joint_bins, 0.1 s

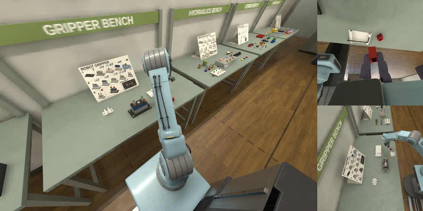R joints 20 41 -18 84 -26 77 -80, 499 -329 149, -27 -13 -95, 42 -91 0, 15. Torso joints 459. Base. Camera 3 135 667, 54 -42 -73, -62 -78 0

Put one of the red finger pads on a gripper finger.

119 125 127 129 129 137 143 0 128 128 128 128
